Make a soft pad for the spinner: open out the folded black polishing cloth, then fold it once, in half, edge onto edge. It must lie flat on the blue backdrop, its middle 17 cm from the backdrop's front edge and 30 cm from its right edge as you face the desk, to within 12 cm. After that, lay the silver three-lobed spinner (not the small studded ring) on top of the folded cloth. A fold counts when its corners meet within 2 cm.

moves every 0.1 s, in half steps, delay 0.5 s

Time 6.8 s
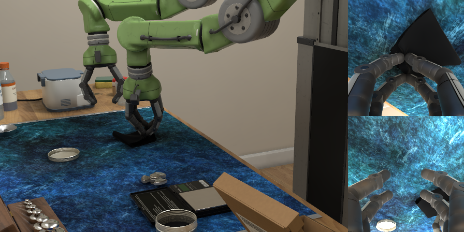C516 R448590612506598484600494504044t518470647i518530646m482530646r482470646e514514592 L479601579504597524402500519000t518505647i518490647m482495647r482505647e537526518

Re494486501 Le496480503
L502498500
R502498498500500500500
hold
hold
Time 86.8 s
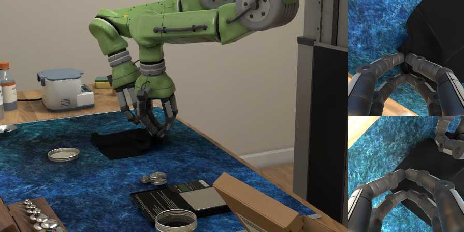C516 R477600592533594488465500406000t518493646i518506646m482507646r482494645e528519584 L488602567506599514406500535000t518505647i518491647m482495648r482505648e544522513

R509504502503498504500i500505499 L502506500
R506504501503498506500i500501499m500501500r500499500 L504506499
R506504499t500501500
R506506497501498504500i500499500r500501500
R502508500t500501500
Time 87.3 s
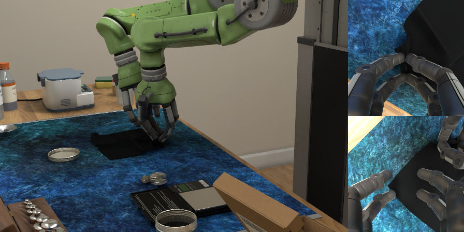C516 R479600593530595490468500405043t518470646i518529648m482528647r482471647e533519583 L488604568506599514406500535000t518505647i518491647m482495648r482505648e544522514

R502510500t500501500i500499500m500499500r500501500 L502500500
R502512500
R502514500t500501500i500499500r500501500
R502512500
R504510499
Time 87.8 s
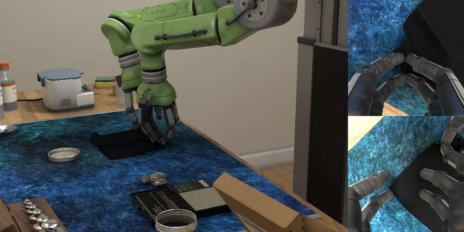C516 R480603593527596492470500405043t518471646i518529647m482529647r482471647e535520583 L488605568506599514406500535000t518505647i518491647m482495648r482505648e544522514

R504506499
hold
hold
hold
hold
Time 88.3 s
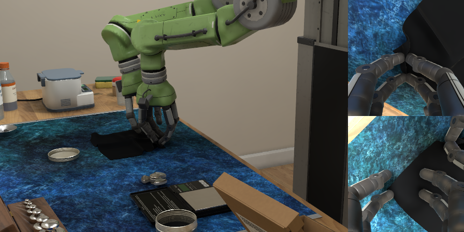C516 R480606593527596492470500405041t518472646i518528647m482528647r482472646e534521583 L488606568506599514406500535000t518505647i518491647m482495648r482505648e544522514

Rm500499500r500501500
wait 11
Rr500501501
hold
hold
Rm500499500
hold
hold
hold
hold
hold
hold
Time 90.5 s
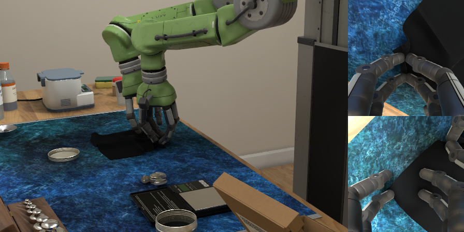C516 R480606593526596492470500405041t518472646i518528647m482527647r482473646e534521583 L488605568506599514406500535000t518505647i518491647m482495648r482505648e544522514

Rr500500499
Rm500500501
hold
hold
Rm500501500
Rr500500501
Rm500502500
hold
Rr500499500
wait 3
R502492498499506496500m500502501
R501486496497514492500
R501488494m500501500
R502496489500504498500m500499500
R504506491
R503512495
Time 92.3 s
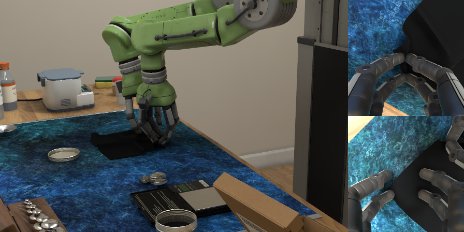C516 R480605593528596490466500406041t518472646i518528647m482529647r482472646e534520583 L488605568506599514406500535000t518505647i518491647m482495648r482505648e544522514

R502508500
hold
R502502500
hold
hold
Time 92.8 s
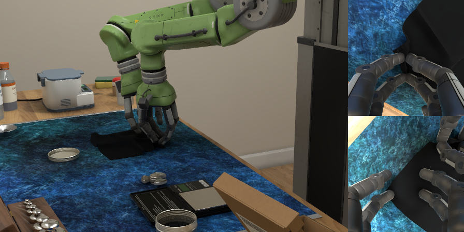C516 R480606591529595488463500407041t518472646i518528647m482528647r482472646e533521583 L488605568506599514406500535000t518505647i518491647m482495648r482505648e544522514

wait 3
Rr500500501
hold
Rt500504500i500496500m500496500r500503500
R502502498t500505500i500495500m500495500r500505500
R501502496i500495500r500505500
Rt500505500i500495500m500495500r500505500
R503502495t500505500i500495500m500495500r500505500
R503502495i500495500m500495500r500505500
R503502495t500505500i500495500m500495500r500505500
R503502495t500504500i500495500m500495500r500505500
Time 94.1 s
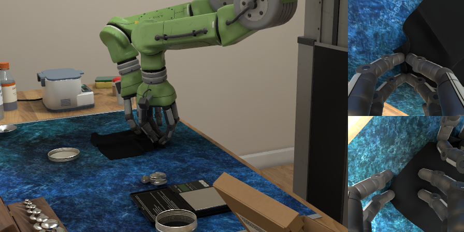C516 R479606591529595489463500407032t518476646i518524647m482525647r482475647e533521583 L488605568506599514406500535000t518505647i518491647m482495648r482505648e544522514

R503502495t500504500i500495500m500495500r500505500
R501502496t500504500i500495500m500495500r500505500
R501502496t500504500i500495500m500495500r500505500
R503502495t500504500i500495500m500495500r500505500
R503502495t500504500i500495500m500495500r500505500
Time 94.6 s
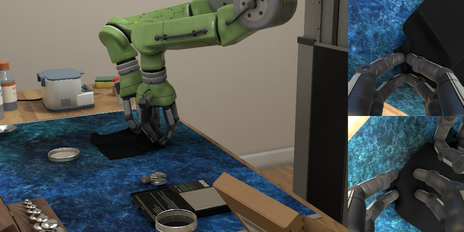C516 R479606590529595489463500407019t518483646i518518647m482521647r482481646e533521583 L488605568506599514406500535000t518505647i518491647m482495648r482505648e544522514

R503502495t500504500i500495500m500495500r500505500
R503502495t500504500i500495500m500495500r500505500
Rt500504500i500494500m500495500r500505500
R504498499t500505500i500494500m500495500r500505500 L502496498
R502488498t500505500i500494499m500494500r500505500 L499490496
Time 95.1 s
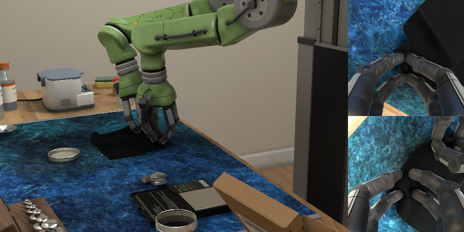C516 R479606589529595489463500407005t518489646i518510647m482515647r482489646e532521583 L488605568506599514406500535000t518505647i518491647m482495648r482505648e544522514

R497478496t500506500i500494499m500494500r500506500 L497484494
R495470497t500507499m500493499r500506499 L497478494
R495470497m500491498 L497476494
R497482496t500506497i500492496m500493497r500507497 L497484496
Rt500512494i500482491m500484492r500516492
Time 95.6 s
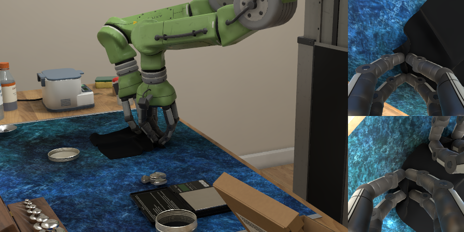C516 R479605588529595489463500407000t518493647i518506648m482511647r482494647e532521583 L488605567506599514406500535000t518505647i518491647m482495648r482505648e544522513

Rt500517491i500474486m500476487r500525487
Rt500520489i500470483m500471484r500529483
hold
hold
hold
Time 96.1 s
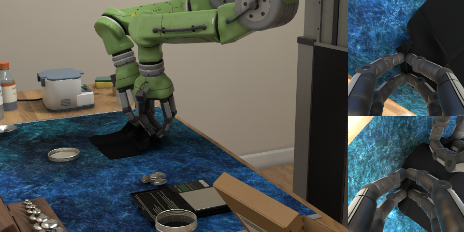C516 R477600588529595489463500407000t518495648i518507649m482510649r482494649e532519583 L487601566505599514406500535000t518505647i518491647m482495648r482505648e544522513

hold
hold
hold
hold
hold
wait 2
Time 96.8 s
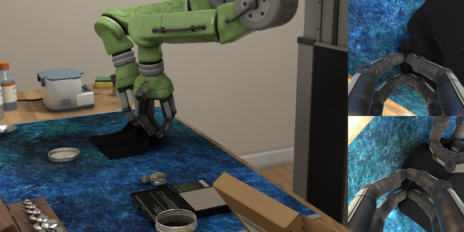C516 R477600588529595489463500407000t518496648i518506649m482510648r482494648e532519583 L487601566506599514406500535000t518505647i518491647m482495648r482505648e544522513

hold
hold
hold
hold
hold
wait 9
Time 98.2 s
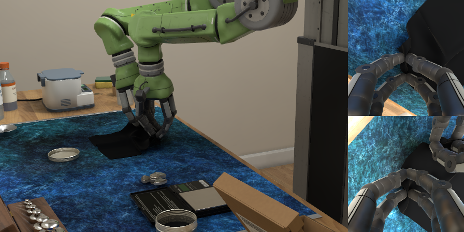C516 R477600588529595489463500407000t518496648i518506649m482510648r482494648e532519583 L487601566506599514406500535000t518505647i518491647m482495648r482505648e544522513

hold
hold
hold
hold
hold
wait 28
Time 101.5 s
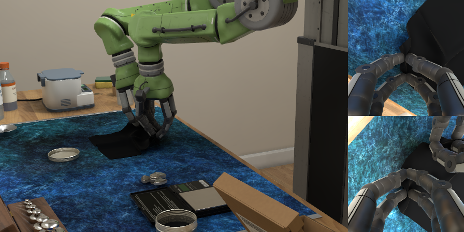C516 R477600588529595489463500407000t518496648i518506649m482510648r482494648e532519583 L487601566506599514406500535000t518505647i518491647m482495648r482505648e544522513

hold
hold
hold
hold
hold
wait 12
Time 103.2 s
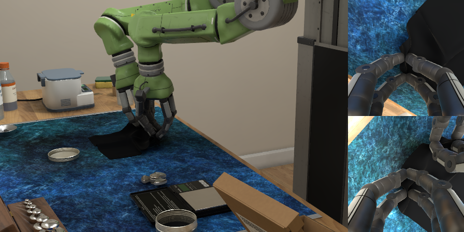C516 R477600588529595489463500407000t518496648i518506649m482510648r482494648e532519583 L487601566506599514406500535000t518505647i518491647m482495648r482505648e544522513

hold
hold
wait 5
R484472493500500498500 L486472492501502504500
R469444487499502494500 L468444483501504506500
R465432484497502494500 L464434482501504508500t500489495i500515493m500516492r500484492
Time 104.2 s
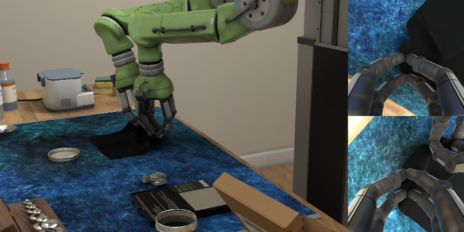C516 R477600588529595489463500407000t518496648i518506649m482510648r482494648e532519583 L487601566506599514406500535000t518505647i518491647m482495648r482505648e544522513

R469434485497502494500 L468436483501504508500t500488494i500518492m500519490r500481490
R472434489 L475436486501502506500t500486493i500520490m500521489r500479489
R476434490499500496500 L478436490501500504500t500485492i500522489m500523487r500477487
R480436489r500528484 L480436489501500504500t500483492i500524488m500525486r500475486
R480436489e474460501 L480434491501500506500t500482490i500526486m500527484r500473484e492496501
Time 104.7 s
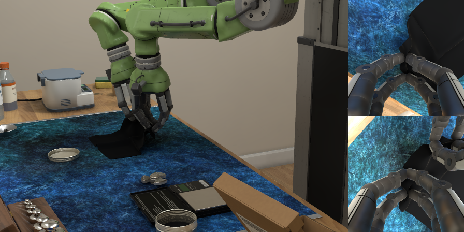C516 R473592586531594488462500407000t518496648i518506649m482510648r482494648e527517584 L482593564503599515407497536000t518505647i518491647m482495648r482505648e544521511

R484436491498500498500e484474501 L484436493e490490502
R488438492 L489440494499500504500
R491462496 L495462495t500485492i500523488m500524487r500476487
R500486498500500498500 Lt500486493i500521490m500521489r500478489
L502498500500500500500t500488494i500519491m500519490r500481490
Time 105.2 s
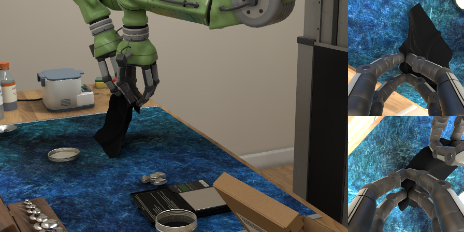C516 R465575583534593487462500407000t518496648i518506649m482510648r482494648e520509584 L475576561497599517408491537000t518505647i518491647m482495648r482505648e542520510

Lt500491496i500514494m500515493r500485493
R502500500
hold
hold
hold
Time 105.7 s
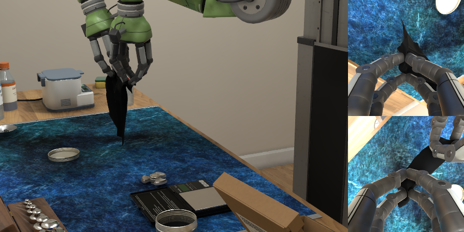C516 R463565582535593486462500408000t518496648i518506649m482510648r482494648e518505584 L472566560495598516408489537000t518505647i518491647m482495648r482505648e541518511

hold
hold
hold
hold
hold
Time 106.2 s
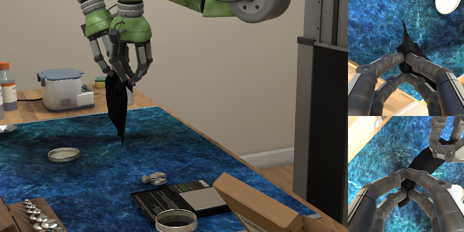C516 R463565582535593486462500408000t518496648i518506649m482510648r482494648e518505584 L472566560495598516408489537000t518505647i518490648m482495648r482505648e541518511

hold
hold
hold
hold
hold
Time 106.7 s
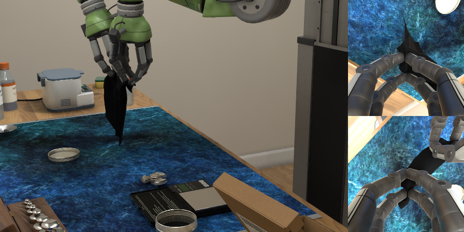C516 R463565582535593486462500408000t518496648i518506649m482510648r482494648e518505584 L472566560495598516408489537000t518505647i518490648m482495648r482505648e541518511

hold
hold
hold
hold
hold
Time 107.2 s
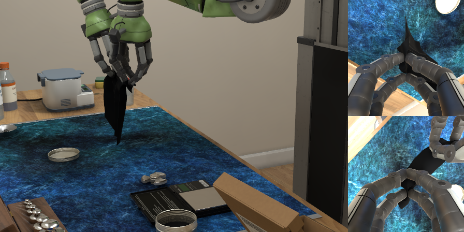C516 R463565582535593486462500408000t518496648i518506649m482510648r482494648e518505584 L472566560495598516408489537000t518505647i518490648m482495648r482505648e541518511

hold
hold
hold
hold
hold
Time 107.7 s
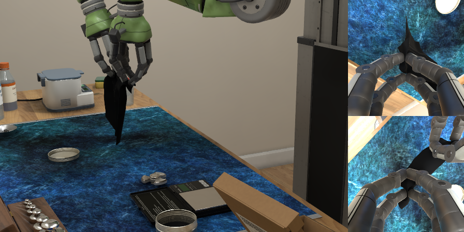C516 R463565582535593486462500408000t518496648i518506649m482510648r482494648e518505584 L472566560495598516408489537000t518505647i518490648m482495648r482505648e541518511

hold
hold
hold
hold
hold
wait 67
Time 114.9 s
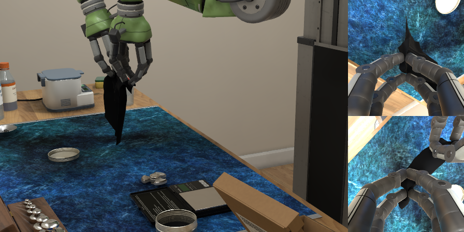C516 R463565582535593486462500408000t518496648i518506649m482510648r482494648e518505584 L472566560495598516408489537000t518505647i518490648m482495648r482505648e541518511

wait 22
R504500499502502500500 L502500500502486498500
R504502499502504500500 L500502500504470497500
R506502499502506500500 L500502500504464497500
R506502499502506500500e502496500 L502502500501464496500
R506502499502504500500e500492500 L500502500501464496500
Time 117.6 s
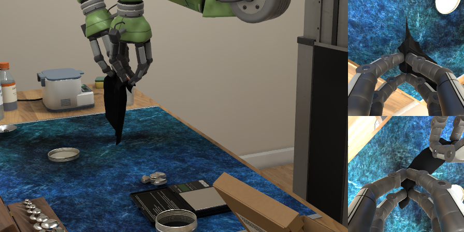C516 R463565582535593486462500408000t518496648i518506649m482510648r482494648e518505584 L472566560495598517407489536000t518505647i518490648m482495648r482505648e541518511

R504502499502504500500e500494500 L500502500504464497500
R504502499502506500500e500496500 L502502500504466497500
R506502499502506500500e500496500 L500502500504466497500
R506502501502506500500e502496500 L500502500503464495500
R504502501502504500500 L500502500501464496500
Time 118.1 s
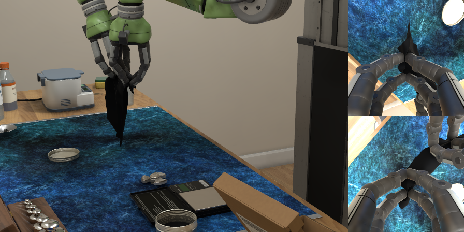C516 R463566582535593486458502409000t518496648i518506649m482510648r482494648e518505584 L471567561493598517400492503000t518505647i518490648m482495648r482505648e541518511

R504502499502504500500 L500502500502464498500
R504502499502504500500 L500502500504468497500
L502500500502480498500
hold
hold
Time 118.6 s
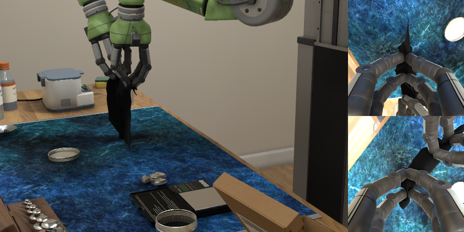C516 R464567582535593486453504412000t518496648i518506649m482510648r482494648e519504584 L471568561491598517404496473000t518505647i518490648m482495648r482505648e542519511

hold
hold
hold
hold
hold
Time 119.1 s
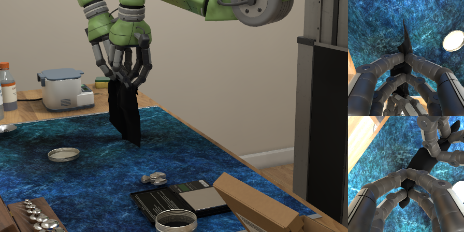C516 R464567582535593486452505412000t518496648i518506649m482510648r482494648e519504584 L471568561490598516409497458000t518505647i518490648m482495648r482505648e542519511

hold
hold
hold
hold
hold
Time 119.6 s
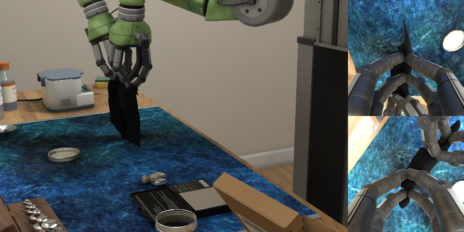C516 R464567582535593486452505412000t518496648i518506649m482510648r482494648e519504584 L471568561490598516409497459000t518505647i518490648m482495648r482505648e542519511

hold
hold
hold
hold
hold
hold
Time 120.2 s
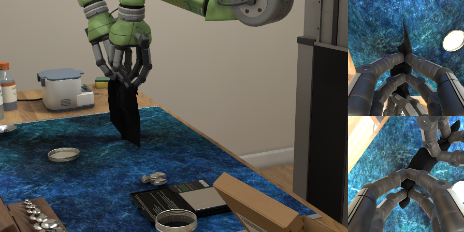C516 R464567582535593486452505412000t518496648i518506649m482510648r482494648e519504584 L471568561490598516409497459000t518505647i518490648m482495648r482505648e542519511

hold
hold
hold
hold
hold
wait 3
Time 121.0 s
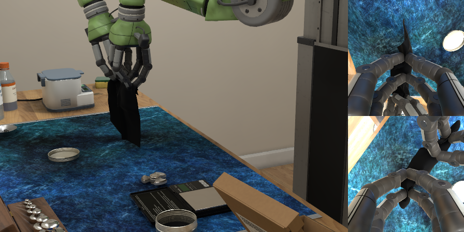C516 R464567582535593486452505412000t518496648i518506649m482510648r482494648e519504584 L471568561490598516409497459000t518505647i518490648m482495648r482505648e542519511

R493510495 L491510496500500502500
R482522489500502502500e482508499 L482522489499500504500
R475528486503500504500e479514498 L475530486499500506500e496502499
R471532487e477520498 L473532487499502506500e498498498
R469536485501498506500e475522498 L471536485497508507500t500490495i500516493m500516492r500484492e496496499
R467540484499498508500 L467540484496516509500t500488495i500518492m500519491r500481491
R464544482499496508500 L465544484496520509500t500486493i500520490m500521489r500479489
R462546483501496508500 L465544484496520509500t500485493i500522489m500523488r500477488
R464546482501496508500 L468546483494524509500t500484491i500525487m500525486r500475486
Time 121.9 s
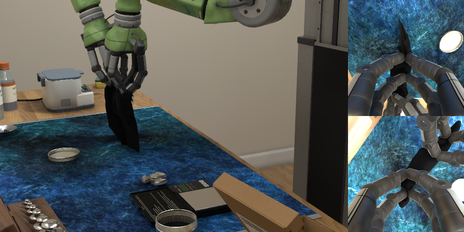C516 R459573580534593487452505412000t518496648i518506649m482510648r482494648e514507584 L465574559487598515409494459000t518505647i518490648m482495648r482505648e540519510

R467546484499494506500 L471546485494528509500t500482490i500527485m500527484r500473484
R469546485499494506500 L473548487492532512500
R474542489499494506500 L477544488492530512500
R484524493 L488526490495520507500
hold
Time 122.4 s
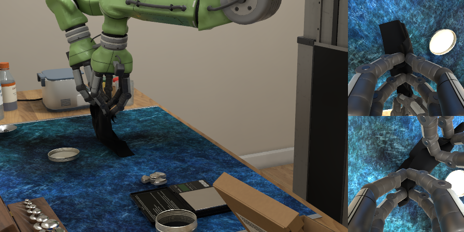C516 R448586576530595489455504411000t518496648i518506649m482510648r482494648e506513583 L455586555483598513404486477000t518505647i518490648m482495648r482505648e535518511

Lt500485492i500523488m500524487r500476487
Lt500489495i500517493m500517492r500483492
Lt500491496i500514494m500515493r500485493
hold
hold
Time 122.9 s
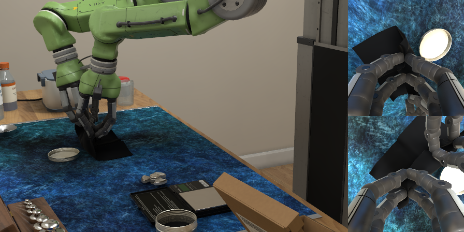C516 R442595573528595489459502409000t518496648i518506649m482510648r482494648e499514582 L450596552479597512402480498000t518504647i518490648m482495648r482505648e531516512

hold
hold
hold
hold
hold
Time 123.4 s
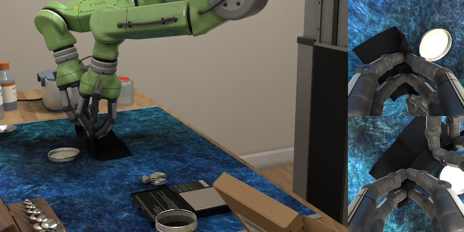C516 R442594573527596489458501409000t518496648i518506649m482510648r482494648e500514582 L450595552479597512402479498000t518505647i518490648m482495648r482505648e531516512

hold
hold
hold
hold
hold
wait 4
